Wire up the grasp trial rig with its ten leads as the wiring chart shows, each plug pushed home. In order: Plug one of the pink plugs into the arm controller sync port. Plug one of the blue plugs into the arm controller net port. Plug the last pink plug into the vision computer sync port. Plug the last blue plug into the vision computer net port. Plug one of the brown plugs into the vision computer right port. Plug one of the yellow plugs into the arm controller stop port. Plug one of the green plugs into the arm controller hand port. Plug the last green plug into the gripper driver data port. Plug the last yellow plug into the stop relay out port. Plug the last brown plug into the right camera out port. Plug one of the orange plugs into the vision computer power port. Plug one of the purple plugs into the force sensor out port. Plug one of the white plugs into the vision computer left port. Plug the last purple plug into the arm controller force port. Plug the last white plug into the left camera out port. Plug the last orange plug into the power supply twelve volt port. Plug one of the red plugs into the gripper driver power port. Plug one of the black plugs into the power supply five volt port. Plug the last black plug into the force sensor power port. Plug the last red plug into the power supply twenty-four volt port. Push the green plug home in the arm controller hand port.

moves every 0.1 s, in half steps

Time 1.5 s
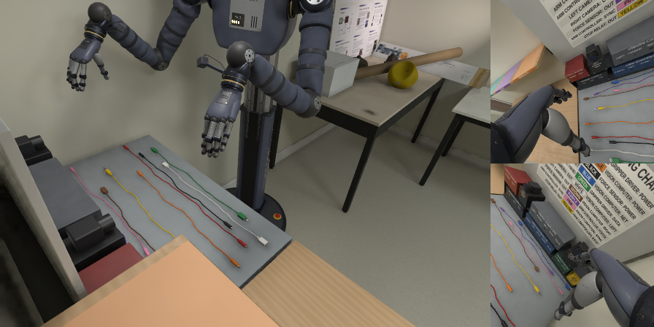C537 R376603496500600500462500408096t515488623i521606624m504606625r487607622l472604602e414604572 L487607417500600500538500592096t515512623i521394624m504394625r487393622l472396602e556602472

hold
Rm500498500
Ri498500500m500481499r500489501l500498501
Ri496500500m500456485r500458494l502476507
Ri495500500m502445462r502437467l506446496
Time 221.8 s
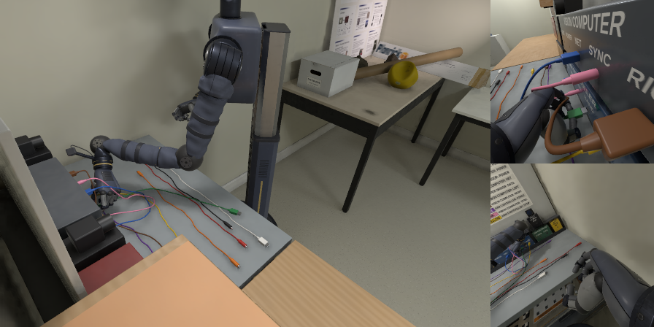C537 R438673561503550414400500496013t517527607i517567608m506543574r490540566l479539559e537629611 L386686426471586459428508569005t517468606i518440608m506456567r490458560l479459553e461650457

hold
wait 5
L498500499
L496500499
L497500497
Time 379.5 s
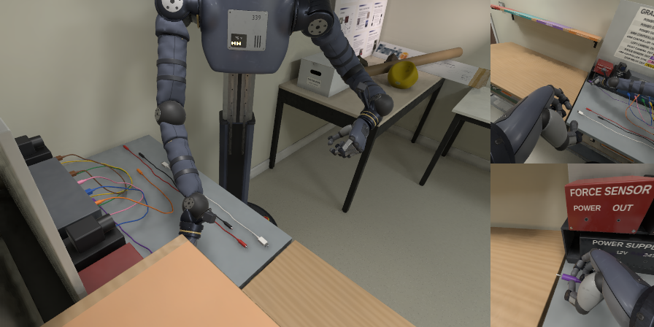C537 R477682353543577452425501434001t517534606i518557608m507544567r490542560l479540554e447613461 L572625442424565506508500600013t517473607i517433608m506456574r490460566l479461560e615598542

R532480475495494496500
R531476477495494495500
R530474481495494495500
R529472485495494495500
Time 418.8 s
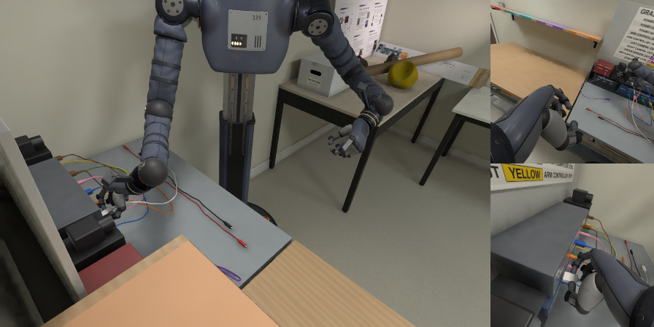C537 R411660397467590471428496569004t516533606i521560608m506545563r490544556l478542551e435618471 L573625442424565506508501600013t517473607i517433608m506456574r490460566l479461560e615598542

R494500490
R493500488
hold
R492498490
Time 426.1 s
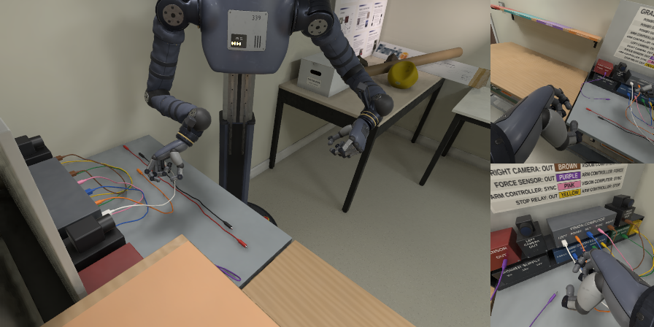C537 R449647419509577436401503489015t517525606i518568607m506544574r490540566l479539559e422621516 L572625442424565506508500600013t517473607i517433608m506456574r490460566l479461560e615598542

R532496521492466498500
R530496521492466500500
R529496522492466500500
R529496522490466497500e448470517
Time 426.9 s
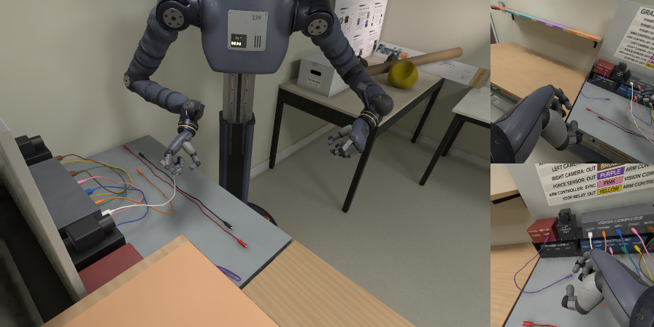C537 R463645429544568442419501441015t517525606i518568607m506544574r490540566l479539559e402609524 L572625442424565506508500600013t517473607i517433608m506456574r490460566l479461560e615598542

R520498526495466495500
R518498526495464495500
R517498528495464495500
R515498529495466495500
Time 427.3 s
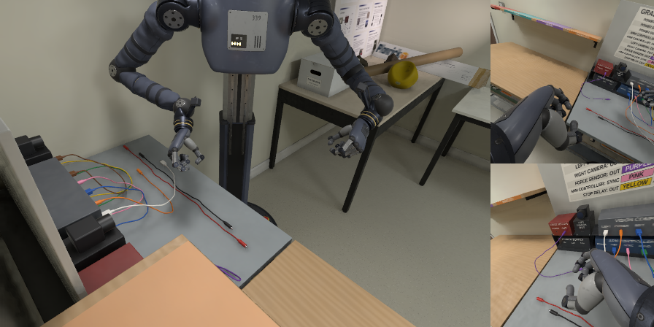C537 R468645435560564453438501422015t517525606i518568607m506544574r490540566l479539559e390600523 L572625442424565506508500600013t517473607i517433608m506456574r490460566l479461560e615598542

R513498528498466493500
R512498526498466493500e457454482
R512498526498466493500
R513498528498466493500
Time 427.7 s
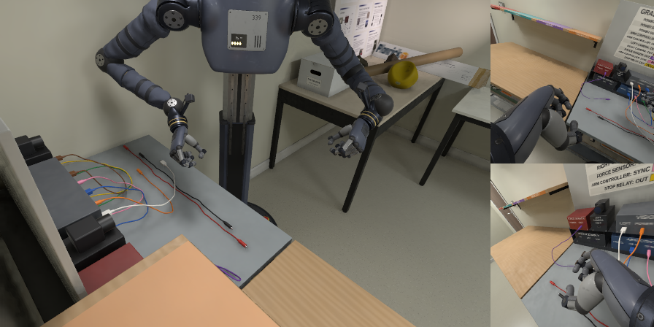C537 R472644442574560469460502408015t517525606i518568607m506544574r490540566l479539559e382591520 L572625442424565506508500600013t517473607i517433608m506456574r490460566l479461560e615598543

R513496528498464493500
R513496528495464495500
R513498528495466495500
R513498527498468493500
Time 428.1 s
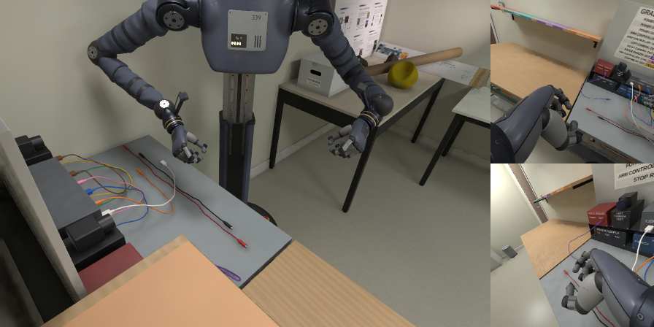C537 R475643450582556488485501401015t517525606i518568607m506544574r490540566l479539559e378585519 L572625442424565506508500600013t517473607i517433608m506456574r490460566l479461560e615598542

R511500522500474494500
R508500517499480496500
R506498514499484498500
R504498509498490499500
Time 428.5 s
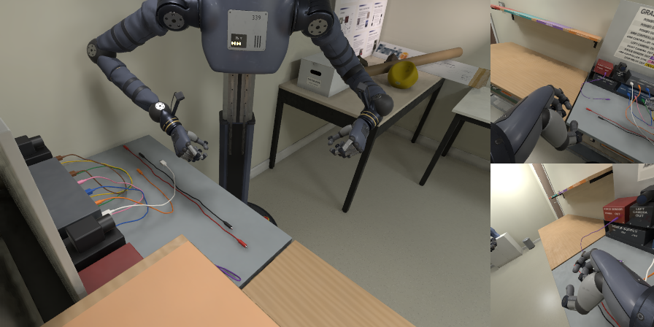C537 R477643454585553502502500400015t517525606i518568607m506544574r490540566l479539559e378584520 L572625442424565506508500600013t517473607i517433608m506456574r490460566l479461560e615598542

R503500503500496500500
hold
hold
R498500499
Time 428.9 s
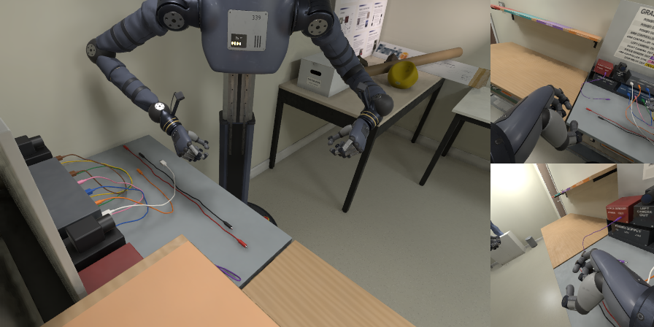C537 R477643455585553503504500400015t517525606i518568607m506544574r490540566l479539559e377584519 L572625442424565506508500600013t517473607i517433608m506456574r490460566l479461560e615598542

hold
hold
hold
Re507506512
hold
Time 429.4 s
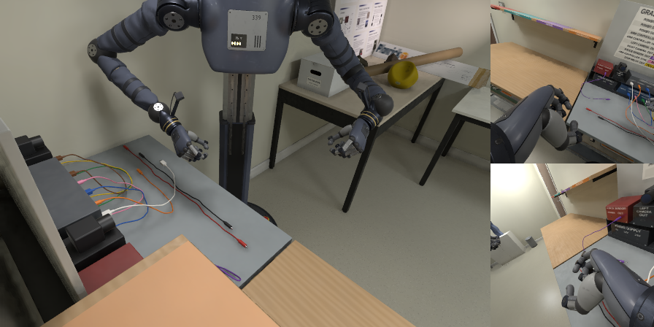C537 R477643454585553503504500400015t517525606i518568607m506544574r490540566l479539559e378585520 L572625442424565506508500600013t517473607i517433608m506456574r490460566l479461560e615598542

Re505506512
hold
hold
Re506504510
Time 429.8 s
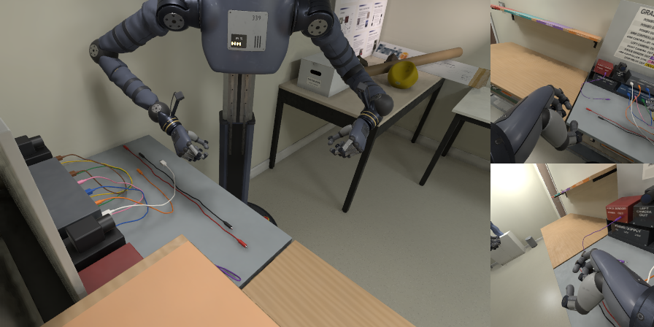C537 R477643455584553503504500400015t517525606i518568607m506544574r490540566l479539559e379585522 L572625442424565506508500600013t517473607i517433608m506456574r490460566l479461560e615598542

hold
hold
Re504504507
hold
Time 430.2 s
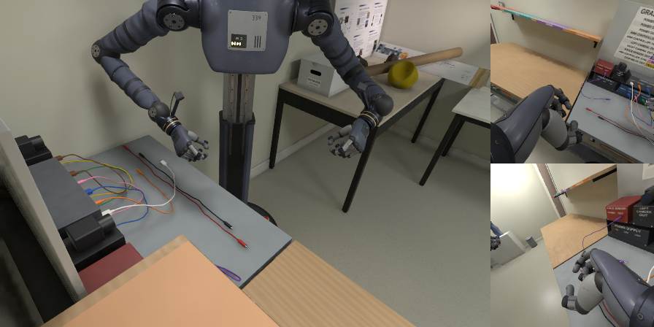C537 R477643455585553503504500400015t517525606i518568607m506544574r490540566l479539559e379586524 L572625442424565506508500600013t517473607i517433608m506456574r490460566l479461560e615598542

hold
Re504504507
hold
hold
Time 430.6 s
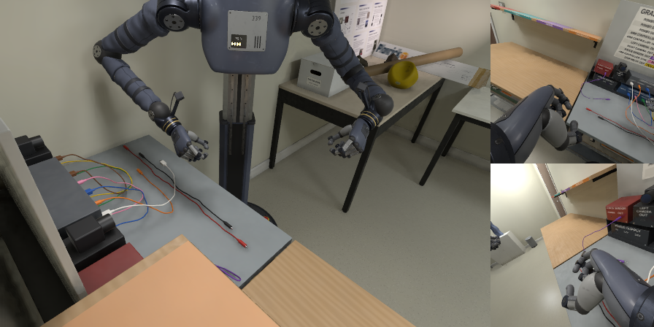C537 R477643455585553503504500400015t517525606i518568607m506544574r490540566l479539559e380587525 L572625442424565506508500600013t517473607i517433608m506456574r490460566l479461560e615598542

Re506504508
hold
Re508504510
Re509506513
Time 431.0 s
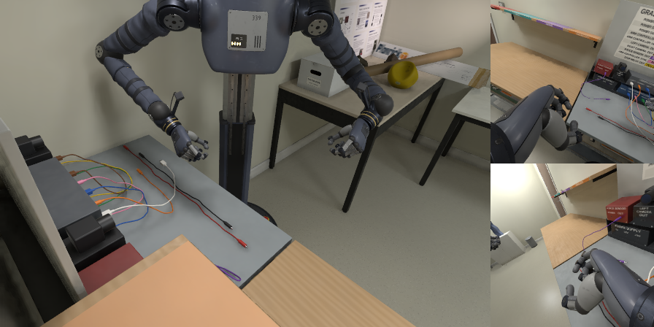C537 R477643455585553503504500400015t517525606i518568607m506544574r490540566l479539559e381587527 L572625442424565506508500600013t517473607i517433608m506456574r490460566l479461560e615598542

Re510508515
hold
hold
hold
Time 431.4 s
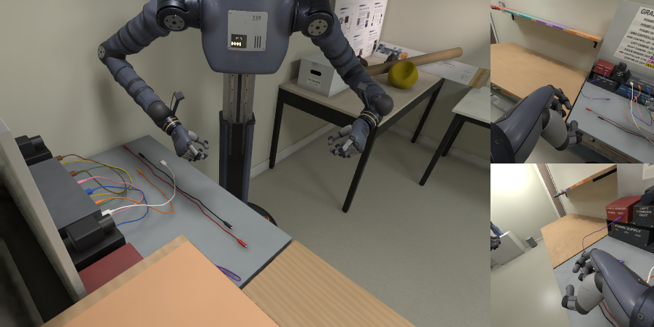C537 R477643455585553503504500400015t517525606i518568607m506544574r490540566l479539559e382588529 L572625442424565506508500600013t517473607i517433608m506456574r490460566l479461560e615598542

Re503502503
Re509506511
Re517510521
Re525514530
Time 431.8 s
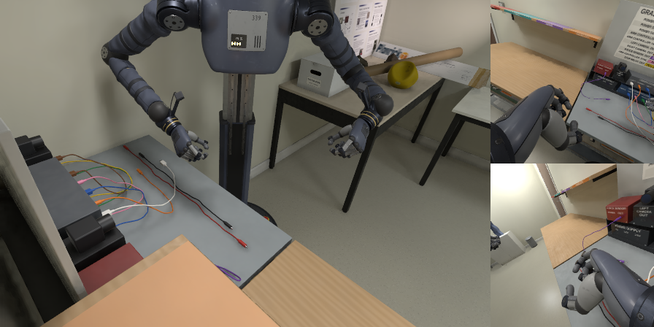C537 R477643455585553503504500400015t517525606i518568607m506544574r490540566l479539559e384590531 L572625442424565506508500600013t517473607i517433608m506456574r490460566l479461560e615598542

Re535520539
Re547526548
Re560530554
Re572534555
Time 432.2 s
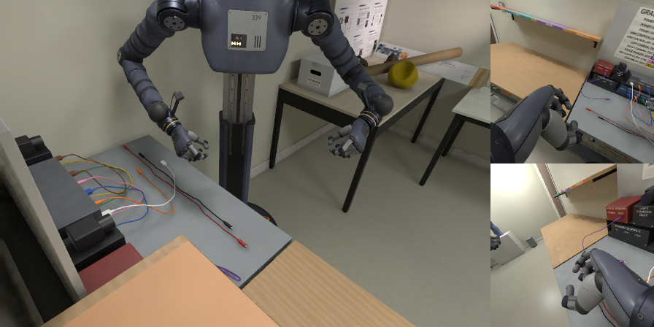C537 R477643455585553503504500400015t517525606i518568607m506544574r490540566l479539559e394595541 L572625442424565506508500600013t517473607i517433608m506456574r490460566l479461560e615598542

Re581534553
Re587534547
Re593532540
Re597530533
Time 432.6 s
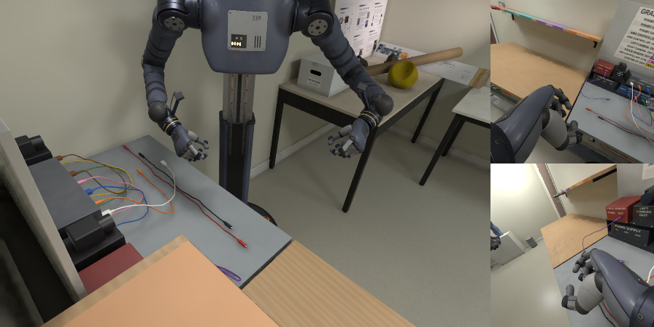C537 R477643455585553503504500400015t517525606i518568607m506544574r490540566l479539559e413602552 L572625442424565506508500600013t517473607i517433608m506456574r490460566l479461560e615598542

Re601528524
Re604526514
Re598522506
Re562512500
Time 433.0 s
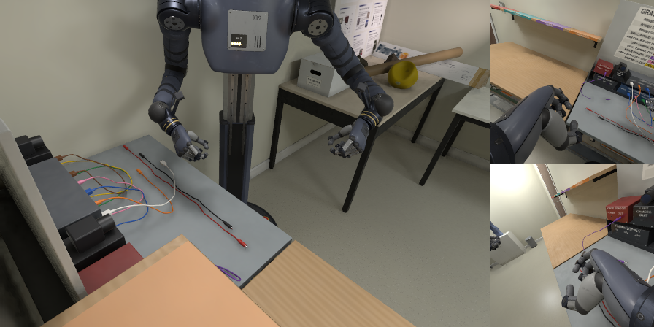C537 R478643455585553503503500400015t517525606i518568607m506544574r490540566l479539559e435607556 L572625442424565506508500600013t517473607i517433608m506456574r490460566l479461560e615598542

hold
hold
hold
B500500498
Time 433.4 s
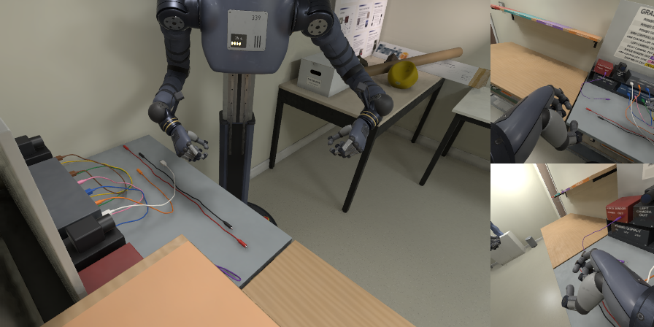C537 R477643455585553503504500400015t517525606i518568607m506544574r490540566l479539559e438608556 L572625442424565506508500600013t517473607i517433608m506456574r490460566l479461560e615598542

B500500493
B500500487
B500500480
B500500474
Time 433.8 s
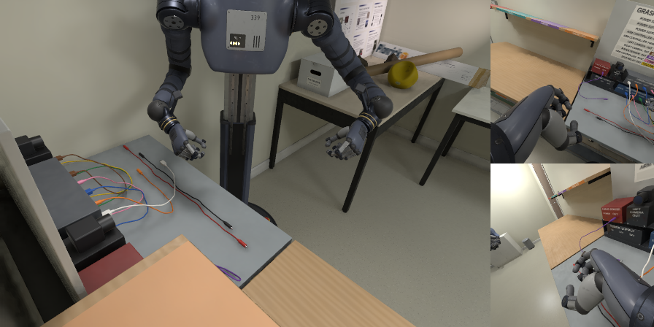C537 R474643456585553499499500400015t517525606i518568607m506544574r490540566l479539559e439608558 L569625439424565510513501599013t517473607i517433608m506456574r490460566l479461560e616598538

L498500499 B500500468
L498500499 B500500462
B500500457
B500500452
